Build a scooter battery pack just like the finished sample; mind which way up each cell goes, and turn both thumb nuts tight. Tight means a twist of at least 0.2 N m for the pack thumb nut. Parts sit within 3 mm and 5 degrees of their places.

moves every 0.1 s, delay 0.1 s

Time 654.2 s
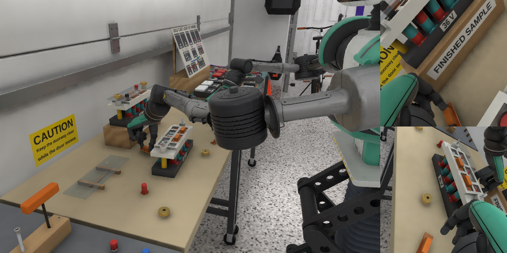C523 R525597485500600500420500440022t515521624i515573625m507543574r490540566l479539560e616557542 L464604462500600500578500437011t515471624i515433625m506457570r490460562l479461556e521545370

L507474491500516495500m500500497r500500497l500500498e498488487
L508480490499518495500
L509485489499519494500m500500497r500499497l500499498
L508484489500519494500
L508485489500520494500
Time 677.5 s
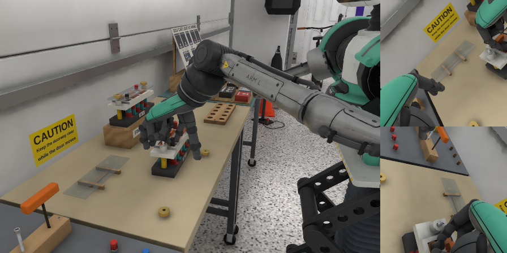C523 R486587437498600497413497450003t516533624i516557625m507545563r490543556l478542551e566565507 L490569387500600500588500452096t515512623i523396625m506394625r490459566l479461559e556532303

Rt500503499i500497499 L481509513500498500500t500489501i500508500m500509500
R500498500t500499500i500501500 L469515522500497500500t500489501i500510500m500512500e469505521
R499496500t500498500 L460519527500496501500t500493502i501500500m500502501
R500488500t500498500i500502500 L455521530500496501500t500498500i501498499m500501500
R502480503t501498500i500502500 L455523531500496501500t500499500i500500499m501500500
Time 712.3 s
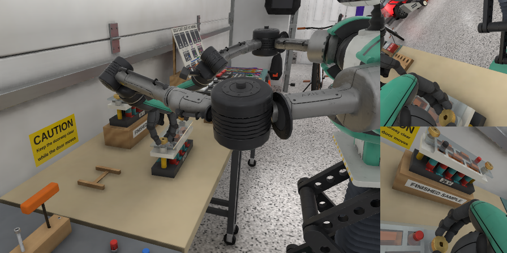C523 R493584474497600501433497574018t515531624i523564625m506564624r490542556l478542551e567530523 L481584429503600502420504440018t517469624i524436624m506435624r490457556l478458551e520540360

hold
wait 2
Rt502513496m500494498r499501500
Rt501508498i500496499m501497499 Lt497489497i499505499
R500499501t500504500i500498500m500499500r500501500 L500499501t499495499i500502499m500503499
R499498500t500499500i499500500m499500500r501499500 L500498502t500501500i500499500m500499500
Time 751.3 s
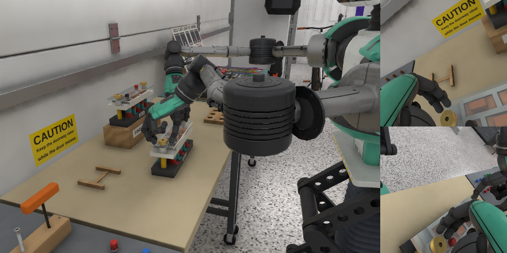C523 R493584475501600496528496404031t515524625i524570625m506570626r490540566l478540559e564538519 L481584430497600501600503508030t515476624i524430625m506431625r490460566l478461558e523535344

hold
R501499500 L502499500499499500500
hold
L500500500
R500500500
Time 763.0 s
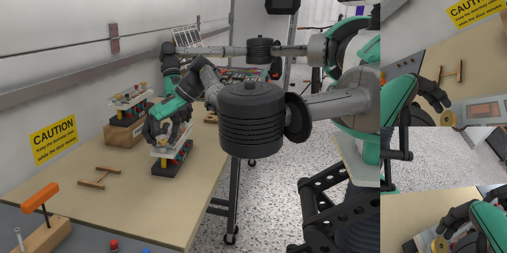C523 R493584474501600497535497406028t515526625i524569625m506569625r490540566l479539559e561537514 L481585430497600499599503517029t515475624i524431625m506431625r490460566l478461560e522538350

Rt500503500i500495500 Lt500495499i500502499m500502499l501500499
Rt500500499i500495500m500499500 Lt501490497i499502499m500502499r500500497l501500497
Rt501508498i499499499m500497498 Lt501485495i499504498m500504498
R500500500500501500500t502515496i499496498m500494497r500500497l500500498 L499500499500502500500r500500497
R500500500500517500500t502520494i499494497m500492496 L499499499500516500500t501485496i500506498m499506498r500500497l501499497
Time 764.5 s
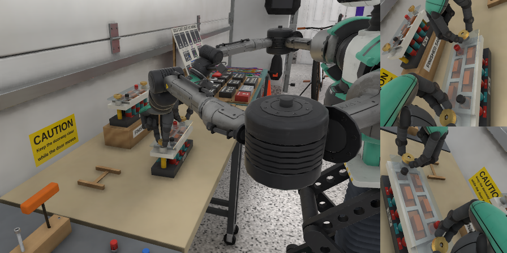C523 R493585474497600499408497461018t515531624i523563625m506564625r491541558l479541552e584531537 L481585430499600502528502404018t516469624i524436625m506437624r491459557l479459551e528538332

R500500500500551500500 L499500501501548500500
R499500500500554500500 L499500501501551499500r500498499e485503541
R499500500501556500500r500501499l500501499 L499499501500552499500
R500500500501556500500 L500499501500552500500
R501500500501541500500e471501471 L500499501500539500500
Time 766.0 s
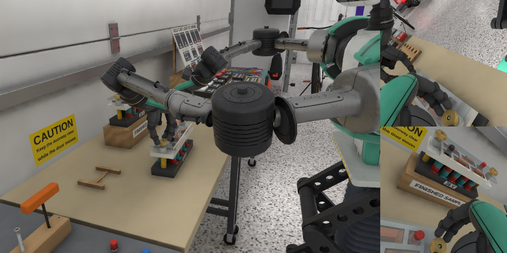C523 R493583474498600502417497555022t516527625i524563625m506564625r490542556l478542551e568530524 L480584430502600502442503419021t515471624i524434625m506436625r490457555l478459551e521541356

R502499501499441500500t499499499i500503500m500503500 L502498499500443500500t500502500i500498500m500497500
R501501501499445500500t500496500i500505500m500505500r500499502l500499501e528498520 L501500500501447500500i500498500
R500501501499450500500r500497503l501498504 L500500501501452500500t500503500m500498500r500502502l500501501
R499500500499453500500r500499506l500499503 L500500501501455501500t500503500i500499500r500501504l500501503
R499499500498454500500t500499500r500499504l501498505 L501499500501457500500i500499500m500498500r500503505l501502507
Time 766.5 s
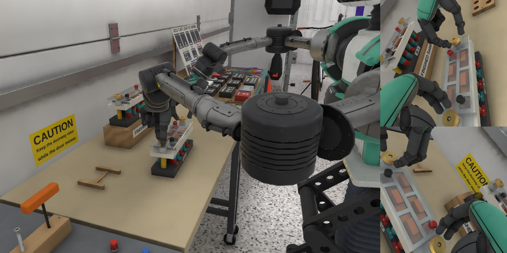C523 R493583475498600500406498466030t515524624i524569625m506569625r490540558l478541553e583529536 L480583430499600502527502404027t515474624i524432625m506432625r490458556l478459551e528538334

R499499500498455501500i500501500r500500503l500500503e495508497 L501499500501457500500i500499500r500501506
R500500500499454500500r500500502l500500503 L501500500500456500500t500501500l500500503
R500500500499452500500r500500502l500500502e479509485 L501500501500453501500i500499500r500500504l500500502
R500500500499449499500r500500502 L500500501500450500500l500500502
R499499500499445500500r500500502 L499500501499447500500r500500502
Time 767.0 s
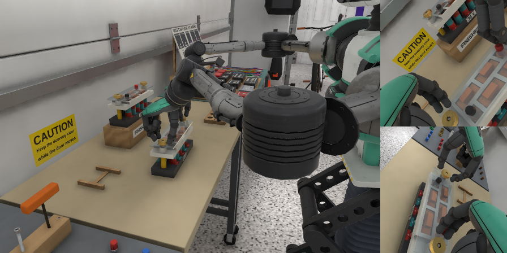C523 R493583475499600498459497409031t515524624i524570625m506570625r490540563l478540558e579534533 L481583430497600502587504450030t515476624i524431625m506430625r490460564l478461558e528536333

R500501499500442500500r500500502l500500501 L500502501499444500500r500500502
R500504499500440499500r500500502e453500445 L500504500499442500500
R500505498500448499500e460496445 L501505500499450500500
R500502498500469499500l501499501 L501503500498470500500
hold
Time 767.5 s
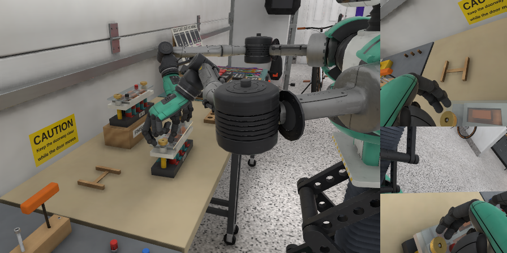C523 R493584474501600496548496412031t515524624i524570625m506570625r490540566l478540559e559536512 L480585430496600500593503535031t515476624i524430625m506430625r490460566l479461559e521538353

hold
hold
hold
hold
R499501500
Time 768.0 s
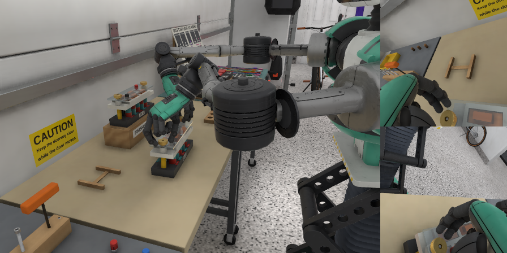C523 R493584474502600497551496414031t515524624i524570625m506570625r490540566l479539560e557535508 L481585430497600498592504539031t515476624i524430625m506430625r490460566l479461559e520538356

R499501500 L500500500
hold
hold
R500500500500501500500t500501500i500499500m500498500 L500500500500501500500t500499500
R500500500500502500500t500507500i500494500m500492500 L500501499500502500500t500494500i500506500m500506500
R500500500500502500500t500506500m500495500 L500501499500502500500t500492501i500508501m500508501
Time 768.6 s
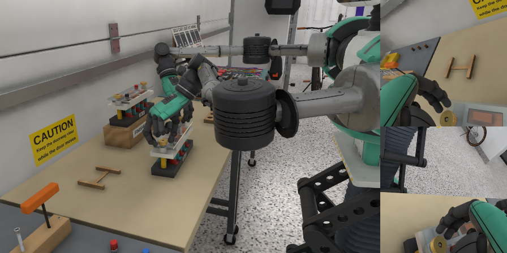C523 R493585474502600497551496414031t515524624i524570625m506570625r490540566l479539560e557535508 L481585430497600498592504539031t515476624i524430625m506430625r490460566l479461559e520538356

Rt500509498i499496499m500496498r500500499l500500499 Lt501492498i499503499m500503499r500500499
Rt502520493i498492497m500493496r500500497l500500497 Lt502481494i499506498m500505497r500500497l500500498
R500500500500502500500t504531487i498487495m500487493 L499501499500502500500t503471487i498510495m500510494
R500499500500512500500t504532486i498486495m500486494r500500497l501500497 L499500499500512500500t503470487i498512495m500512494r500500497l501500497
R501499499500522500500i498485495m499486494r500500497l501501497 L499500498500524500500t504469487i498514495m499514495r500500497e504494477
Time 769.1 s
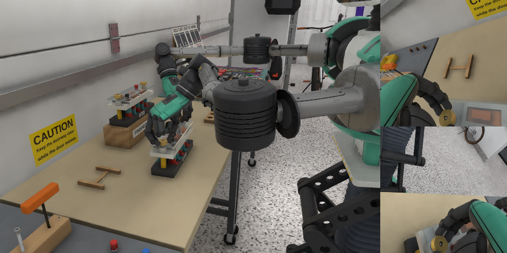C523 R493585475502600497548497413018t514531623i523564624m506564624r490540564l479539557e557536509 L481585430497600498593503536018t515469623i523436624m506436624r490460564l478461558e520539355

R501499499500528500500t505530487r500500497 L499499498500531501500r500500497l501499498
R501499499500529500500r500500497l500500498 L498499499501531501500t502470488r500500497l500499498
R501499499500524500500t507530487r500500497l500500498 L498500499501525500500t500470487m501511495r500500497l500500498
R500499499499518501500e516498518 L499500499500519500500m501511495l500500498
R500499499499515501500 L499500500500515500500r500499497l500499498
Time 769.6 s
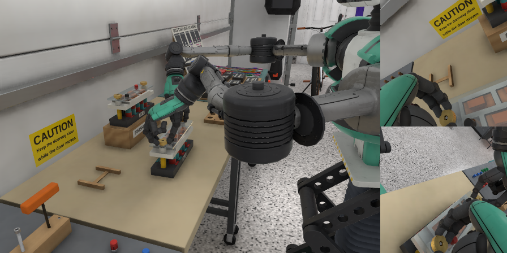C523 R493585475501600497509497400016t512532623i524564624m505562624r490540560l479540554e566537521 L481585430497600500600503493016t518469624i523437624m505439624r490460560l479460554e523537343

R500499499500514500500t508530487i497485495m500488495r500501498l500501498 L499500500500514500500
R500499499500514500500 L499500500501514500500
R500499499500514500500 L499500500501515500500t498470487r499499499l500499498
R500499499499514500500r499501499l500501499 L500500500501514500500
R500500500500514500500t505532486i498483495m501486495 L500500500500514500500
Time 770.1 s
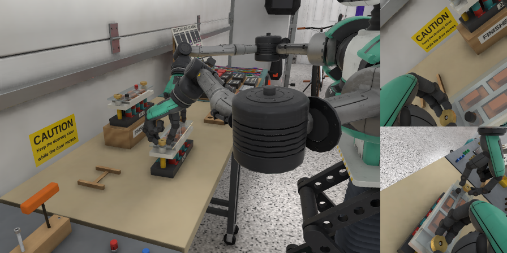C523 R493585475500600497485497401016t514532623i523564625m505561623r491540557l478541551e572536527 L481585430497600501595503469017t518469624i523437624m506438624r491459557l478459552e526537338

R500499500500514500500i498483494r499502499 L500499500500514500500t500470487i498515495m500513495r500499499
R500500499500513500500 L499499500500514500500
R501500499500513500500t506529487m499487494e509494508 L499500500501514500500r500499499
R501500499500513501500t507529488i497484494m499488494r500501500 L500500500501513500500e503497493
R500500500500509500500t507528488i497485495 L500500500500508500500
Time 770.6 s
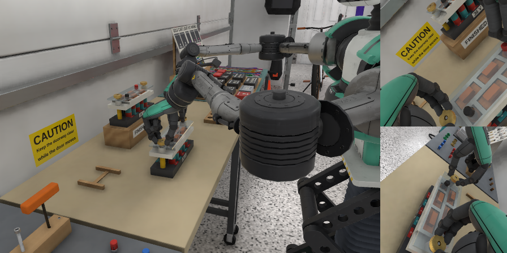C523 R493585475499600497462497407013t512534623i524563625m507560624r490542556l478542551e576535531 L481585430497600501585503447016t515468624i524438624m507437624r490457556l478458551e527537334

R500500500t507527489i497486495m499489494 Li498515495m499516493
Rt507526490m499490495
Rt507526490i497486496
hold
R500500499500502500500t508526490m500491496 L500500500500503500500
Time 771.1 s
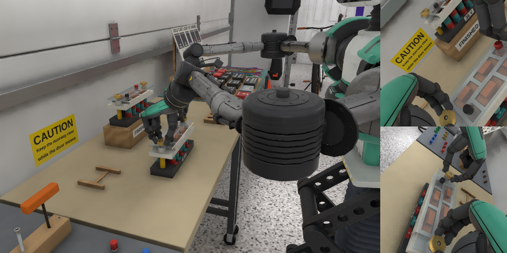C523 R493585475499600497455497411015t512532624i524564625m505560624r490543556l478542551e578534532 L481585430497600502581503441016t514469624i525438625m507437625r490457556l478458551e528536333

R500500499500507500500i497486495 L500501500500507500500
R500500499500510501500 L500501500501510500500
R500500499500511501500 L500500500501511500500t503469487i497513495m499515493
R500500499500509500500 L500500500500509500500
hold
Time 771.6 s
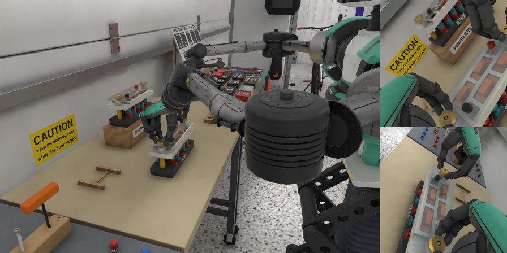C523 R493585475498600497446497416015t513532624i524564625m506559624r490543556l478542551e580533534 L480585430497600502574504432016t514469624i525438625m507437625r490457556l478458551e528537332

R500500499500502500500 L500500500500502500500
Rt507528489
hold
R499500499500501500500 L500500500500501500500
R499500499500504500500 L500500500500504500500t504468487i497514495
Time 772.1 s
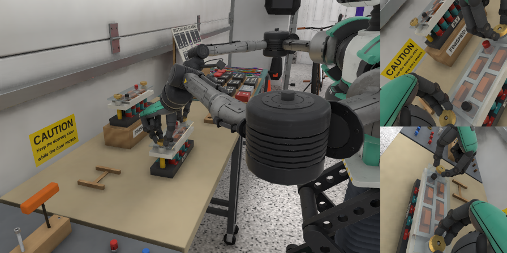C523 R493585475498600497442497419015t513532624i524564625m506560624r490543556l478542551e580533534 L480585430497600502570503429016t514469624i524438625m506437625r490457556l478458551e529537331

R500500499500508500500 L500500500500508500500
R500500499500511500500 L500500500500511500500
R500501499500511500500 L501500500500511500500
R499500499500507501500 L501500501500508500500
Rt508528489 Lt502470487
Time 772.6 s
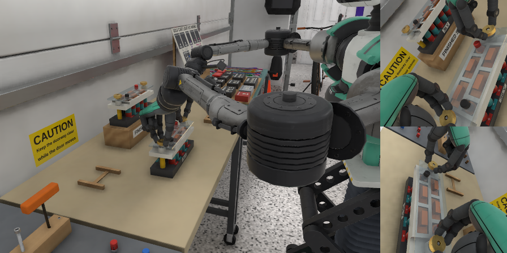C523 R493585475498600498431497428015t513532624i524564625m506559624r490543556l478542551e582532535 L480585430498600502560503420017t516469624i524437625m506437625r490457556l478458551e529537331

R499500499500501500500
hold
hold
R499500499500505500500 L501501500500504500500
R499500499500509501500 L501501501500509500500
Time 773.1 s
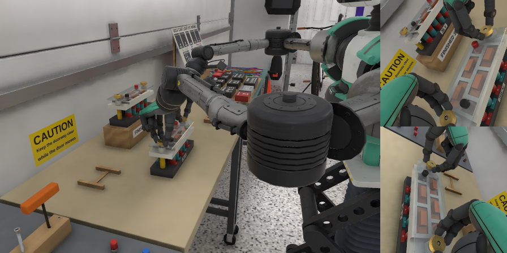C523 R493585475498600498430497429015t513531624i524564625m506559624r490543556l478542551e582532535 L480585430498600502558503419017t516469624i524437625m506437625r490457556l478458551e529537331

R499500499500511501500e502492501 L501501501500511499500
R499500498500511500500 L501500501501511499500
R499500498500508500500t509528489 L501500501501507500500
L501501501500504500500
L501500501500501500500
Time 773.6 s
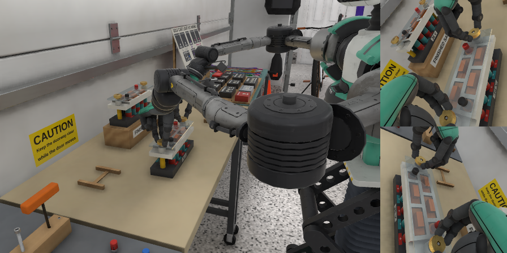C523 R493585475497600498420497441015t513531624i524563625m506559624r490543556l478542551e583529536 L480585430498600503546504411017t516469624i524437625m506437625r490457556l478458551e529537331

hold
hold
R499500499500504500500 L501501501500505500500
R499501499500509500500 L501501501500509500500
R499500499500511500500 L501500501500511500500
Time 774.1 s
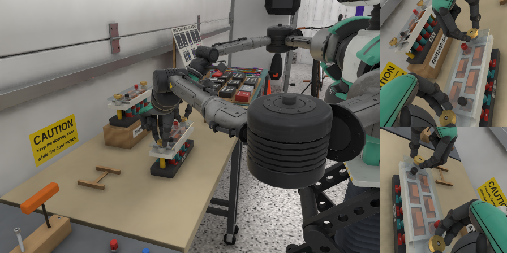C523 R493585475498600498418497443015t514531624i524564625m506559624r490543556l478542551e583529536 L480585430498600503542503409017t516469624i524437625m506437624r490457556l478458550e529538331

R500500498500511501500t504526489 L501500501500511500500
R499500498500507501500 L501500501500508499500
Lt500469487i498514495
R499500499500501500500t507528489i498487496
hold
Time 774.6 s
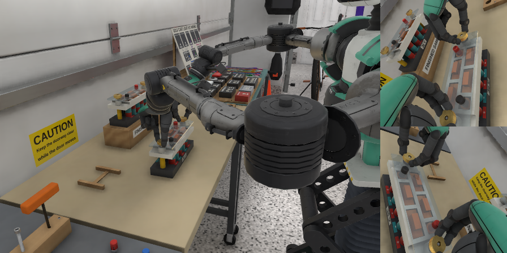C523 R493585475497600499412497453015t511531624i524563625m506559624r490543556l478542551e584528536 L480585430499600503531503405017t516469624i524437625m506438624r490457555l478458551e528538332

Rt509529488m500491495
R499500499500503500500 L501500501500503500500
R499500499500507500500 L501501501500507500500
R499500498500510500500 L501501501500510500500
R499500498500511500500 L501500501500511500500
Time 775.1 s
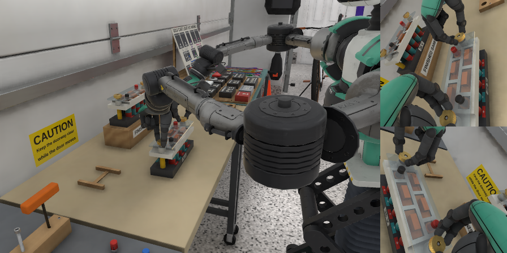C523 R493585475497600499409497459014t511532624i525563625m506559623r490543556l478542551e584528536 L480585430499600503525503403017t516469624i524437625m506438624r490457555l478458551e528539333

R499500498500509500500t510528489m500491496 L501500501500509500500e498499504
Lt500470487i498513495
Rt512528489 L502500501500502500500
hold
Rt513527490
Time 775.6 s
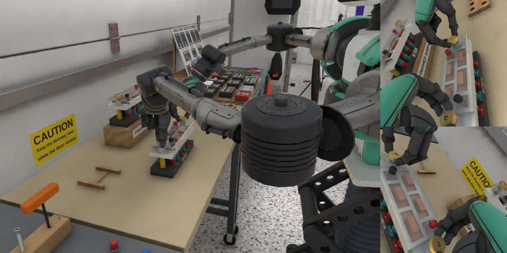C523 R493585475497600499405497468014t510532623i525562625m506559623r490543556l478542551e583527536 L480585430499600503516503401017t516469624i524438625m506438624r490457555l478458551e528539334

R499500499500501501500 L501500501500502500500
R499500499500505501500 L501500501500505500500
R499500499500509500500t513527490i497488496m499492497 L501500501500509500500
R499500498500511500500 L501500501500511499500t499469486
R499500498500511500500 L501500501500511499500
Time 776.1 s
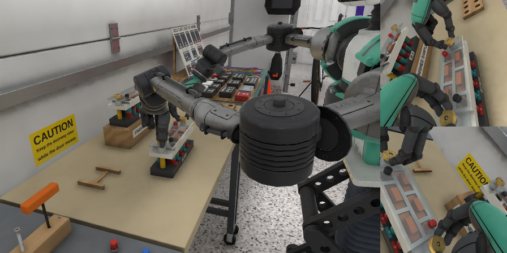C523 R493585475497600499403497475015t512531624i525563625m506558624r490543556l478542551e583527536 L480585430499600503508503400017t516469624i524437625m506438624r490457555l478458551e527539335

Rt513526490m500494497 L501500501500508500500
R499500498500503500500i497489496
L502500501
Rt513525490 Lt500468486i498514495
hold
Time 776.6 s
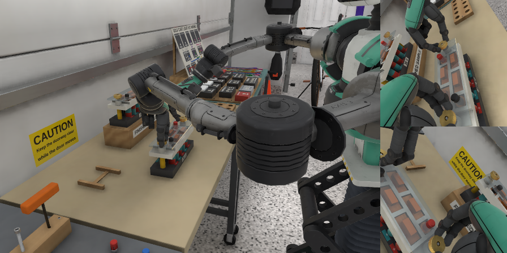C523 R493585475497600500401497483015t513531624i524563625m505558623r490543556l478542551e582527535 L480585430499600503500503400017t516469624i524438625m506438624r490457555l478458551e526540337

R499497498t513527489i497487495 Lt499483494i499507498m500508497
R499493498 L502499501t499500500i499500500m500501500
R499489498t512529488m500493496e499493499 Lt500501500i499499500m500499500
R499485498t511530488i498485495 Lt500501500i500498500m500498500
R499486498i498484494m500492496 L501495500t500500499i500497500m500497500
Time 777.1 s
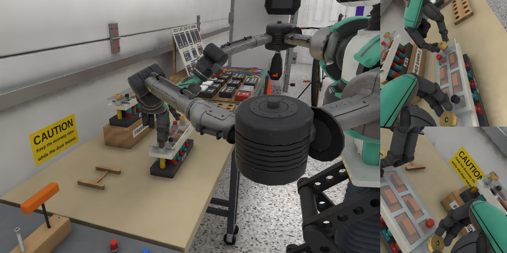C523 R493583475498600500401498483015t515532624i524565625m505558623r490543556l478542551e582526535 L480585430500600503500503400021t516474625i524437625m506437625r490457555l478458551e526540337

R499489499i497482494 L501486500t500499499i500496500m500497500
Rt508527489i496480493m500494498 L501483501500494500500t500502499i500494500m500495500r500501504l500501503
R500495500t508525489i496480493m500496498 L501486500500485500500i500496501r500501503e503489491
Rt507524490i496480493m500497499 L501493499500472500500m500497501r500502507l501502506e507488484
Rt507522491i496483494m500499499 L501495498500461500500t500500501r500501504l500501503e508487483
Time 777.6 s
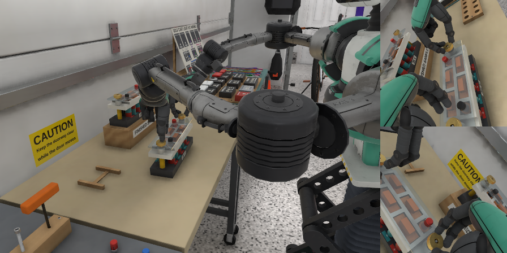C523 R493581475497600500402497483012t517534624i525567626m505555622r490543556l478542551e582525535 L480580430500600503513503401031t515477624i524431625m506431625r490458559l478459553e527538335

Rt506521492m501500500 L502496500500456500500r500500504l501502503e505488490
Rt506520492i497482494 L501496501500455500500r500500502l501501503e501489497
Rt505520493m500496499 L500496501501460501500r500500502
Rt497508497i500494499 L500497500501470501500r500500502
Rt494488505i502506503m500505504r500498507l501498506 L500498500500482500500r500500502l500500501
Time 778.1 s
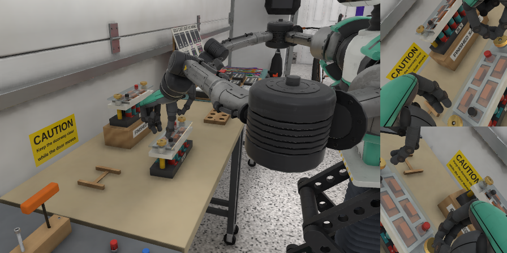C523 R493580474497600500401497483000t521547620i522557623m506553621r490543556l478542551e582525535 L481578430497600503574504433031t515476625i524431626m506431625r490459564l479461558e528532331

Rt495489504i501505502m501507504r500497510l501497509
Rt496488504i501502501m501507503l501498508 Lr500501501
hold
L500500500500500500500
hold
hold
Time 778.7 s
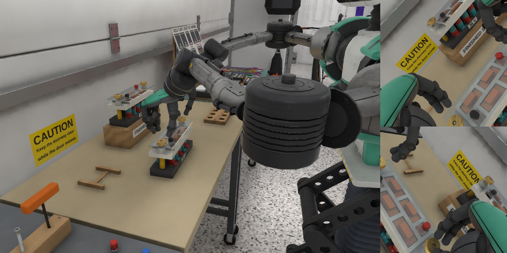C523 R493580474497600500401497483010t515534624i524560625m507559625r490540566l479539560e582525535 L481578430497600502581503441031t515476625i524431626m506431625r490460566l479461559e528532333

hold
R501499500
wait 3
R500499500t500495500i500505500m500505500 L498507499
Rt500490500i500510500m500511500 L497514498
R500499500 L497519498
R500499500 L499517499
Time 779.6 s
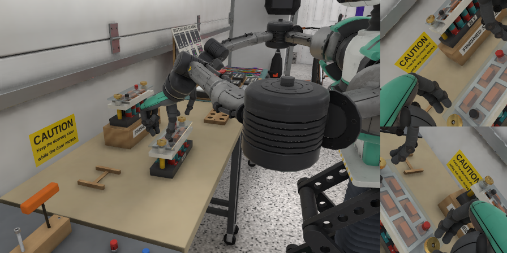C523 R493580475497600500401497483019t515530624i524564625m507564625r490540566l479539560e582525535 L480580430497600502581503441031t515476625i524431626m506431625r490460566l479461559e528533333

R500498500500495500500 L500510499
R501497500500488500500 L501504500
R501497500500476500500
R500498500500466500500
R499498501500459500500
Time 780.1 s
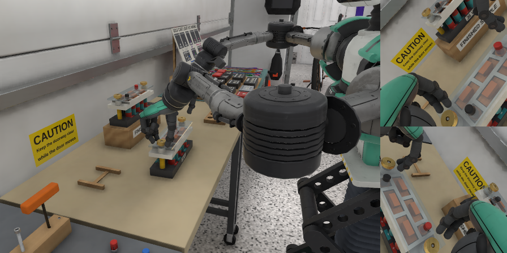C523 R493579474497600500405497467031t515524624i524569625m507570625r490540566l479539560e584525536 L480585429497600502581503441030t515476625i524431626m506431625r490460566l479461559e528535332

R499498501499456500500 Lt500501499
R499497500499453500500e482522489
R499497500499449500500
R500498499500449500500
R500498499500453500500
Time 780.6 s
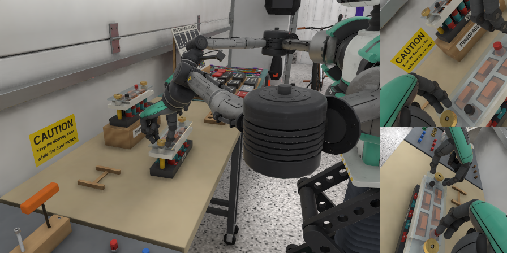C523 R493578475499600498454497411031t515524624i524569625m507570625r490540566l479539560e578533533 L480585429497600502581503441031t515476624i524431626m506431625r490460566l479461559e528535332

R500498499500463500500
R500498500500473499500e480496478 Lt500499501
R501499500500484499500
hold
R500500500501499500500
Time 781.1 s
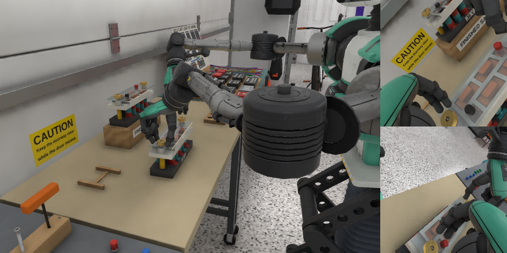C523 R493577474500600496511496401031t515524624i524569625m507570625r490540566l479539560e566534521 L480585429497600502581503441031t515476625i524431626m506431625r490460566l479461559e528535332

hold
R500500500
R500502500
R499508499
R498514498
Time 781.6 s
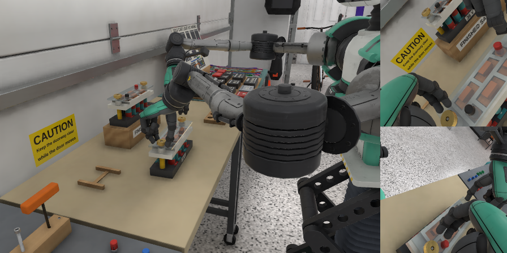C523 R493577474500600497512497401031t515524624i524569625m507570625r490540566l479539560e566534521 L480585429497600502581503441030t515476625i524431626m506431625r490460566l479461559e528535332

R499518498
R500516499 Lt500501499
R500509500
R500503501
hold
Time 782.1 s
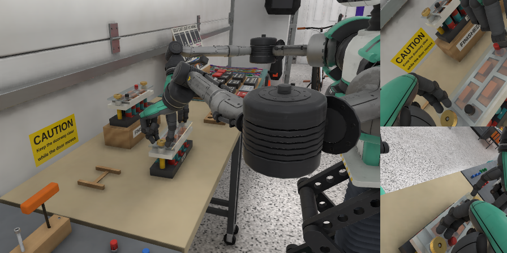C523 R492584474501600497512497401031t515524624i524569625m507570625r490540566l479539560e565537520 L480585429497600502581503441031t515476624i524431626m506431625r490460566l479461559e528535332

hold
Rt500501500 Lt500501501i500502500m500501500
R501500500500501500500t500506500i500495500m500494500 L500500499500501500500t500495501i500506500m500505500
R501500500500503500500i500490500m500489500 L500500499500502500500t500490501m500505500
Rt500505500 Lt500489500i499506500m500506500
Rt500502500i500496500m500501500 Lt500494500i499505500m500506500
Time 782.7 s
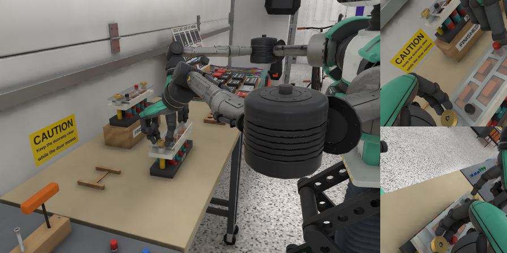C523 R493584474500600497509497400021t515528625i524564625m507564626r490540566l479539560e566538521 L480585429498600502580503440022t515472625i524436626m506435626r490460566l479461559e528535332

Rt501508498i499499499m499498498 Lt500492498i499505499m500503499
Rt503522493i498493497m499491496r500500497l501501498 L499501501500501500500t502480493i498511496m500508496r500500498l500499498
R500500500500503500500t503526490i498490496m499487495 L499501500500504500500t503469487i498515494m499512493r500500497l501500497
R500500500500507500500t502524491i498489496r500500497l501500497 L499501500500507501500t503472489i498513495m499510495l501499497
R500500499500509500500t502526490i498487496m500487495r500500497l501501498 L500500500500509501500t504470489i498515495m499511496r500500497l501499498
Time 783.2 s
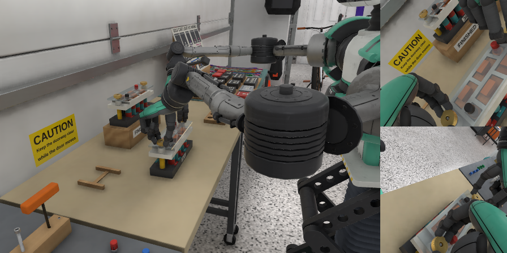C523 R493585474500600497507497400018t515530624i524563625m506564625r490540564l478540558e566538521 L480585429498600502578503437017t515470625i524437626m506439624r490460564l478461557e528535332

R499499499499509500500t503524491i498489496m500488495r500500497l501501498 L499500501500509501500t504468487i497518494m500512496r500500497l501499498
Rr500500497l501501498 Lt504467486i497519493m500512495r500500497l501499498
Rt504527489i498488496m499487494r500500497l501501498 Lt502471488i497516494m500509495r500500497l500499498
Rt504530487i498486495m499485493l500501498 Lt502470488r500500497l500499498
R499500498500500500500t504533486i498485495m499484492r500500497l500501498 Lt502475490i497514495m500507497r499500497l500499498
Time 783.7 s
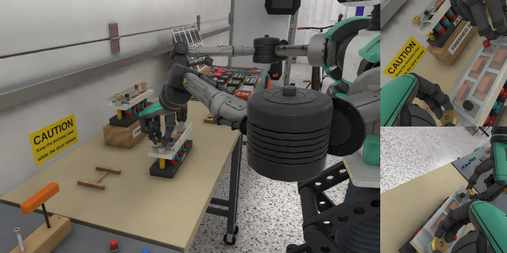C523 R493584474500600497497497400017t515531624i523562625m506563625r491540560l478541554e569538524 L480585429497600502571503430012t515467624i524439625m505442624r491460560l478459554e529535331

Rl500501498 Lt503476491i497514495m501507497r499499498l501499498
Rt504534485i497484494r499501498 Lt503477492m501507498l501499498
R499500499500502500500t504532486l501500498 L500500501500503500500t502478492i498512496m501506498r500499499
R499500499500506500500t504531486m499485493 L500500501500507499500t502479493m500505498r500499499
R500500499500510501500t504531487i497485494r500502499 L500501501500510499500t501480494i498512497e500498500
